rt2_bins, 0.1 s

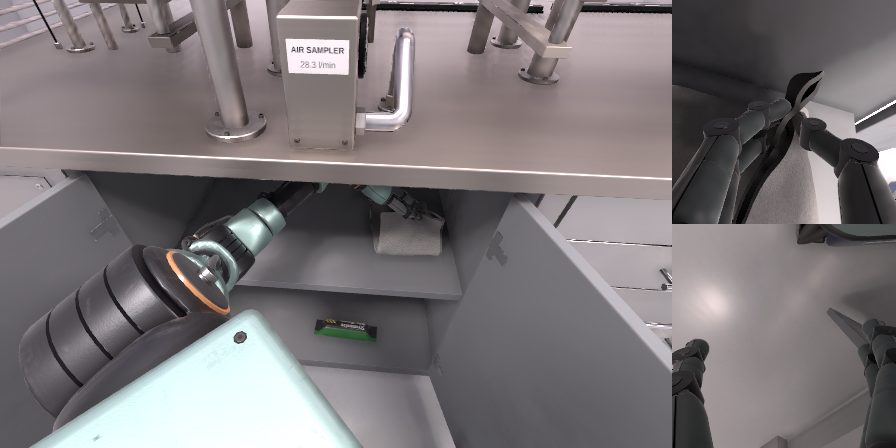R 328 -237 348, 0 0 -100, 0 100 0, 126, tips 0 -75 146, 12 74 147, -12 74 147. L 616 380 503, 56 -61 -57, -60 -77 23, 0, tips 0 12 147, 12 -2 147, -12 -4 146. Head 50 44. Camera 105 64 1021, 46 55 -70, 76 -64 0

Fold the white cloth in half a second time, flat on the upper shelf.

0 128 128 128 128 128 128 0 128 128 128 128 128 128 128 128 128 136 137 126 133 127 126 255 128 128 128 128 128 128 128 128 128 128 128
